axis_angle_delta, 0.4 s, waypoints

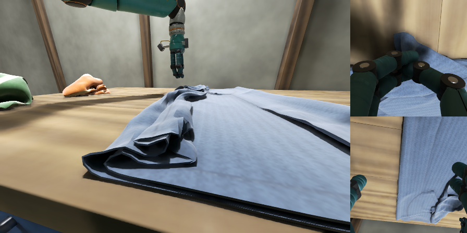R 422 -91 1010, 23 5 -97, -39 92 -5, 109, tips 0 -64 146, 12 62 147, -12 62 147. L 659 246 890, 8 -4 -100, 99 9 8, 0, tips 0 -5 136, 12 4 140, -12 4 140. Base. Head 25 18. Camera 172 39 878, 86 40 -31, 42 -91 0

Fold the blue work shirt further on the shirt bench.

right position: 0.0 0.0 0.0; rotation: -0.06 1.00 0.01 0.6; gripper: 10.9; thumb: 0.0 0.0 0.0; index: 0.0 0.0 0.0; middle: 0.0 0.0 0.0
left position: 0.2 0.2 -0.5; rotation: 0.22 0.54 0.81 9.0; gripper: 5.1; thumb: 0.0 4.0 0.9; index: 0.0 -3.8 0.7; middle: 0.0 -3.8 0.7
base: 0.0 0.0 0.0
head: -0.1 0.0
